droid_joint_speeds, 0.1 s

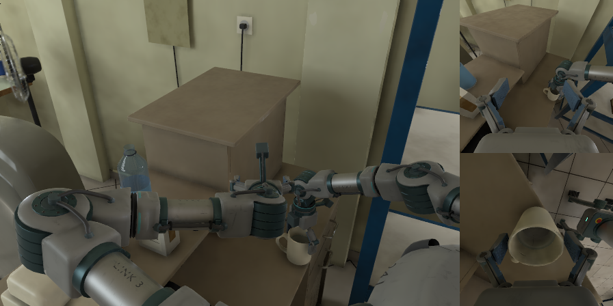R joints 79 9 -115 43 -79 63 -69, 614 -124 66, 0 -1 -100, -97 -23 0, 96. L joints 102 42 -105 137 18 -71 96, 499 59 414, 88 -32 -35, -34 -94 0, 96. Torso joints 454. Base. Camera -142 321 901, 82 -24 -51, -29 -96 -1

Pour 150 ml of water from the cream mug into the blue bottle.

[0.00, 0.00, 0.00, 0.00, 0.00, 0.00, 0.00, 0.00, 0.00, 0.00, 0.00, 0.00, 0.00, 0.00, 0.00, 0.00, 0.000, 0.000, 0.000, 0.00]
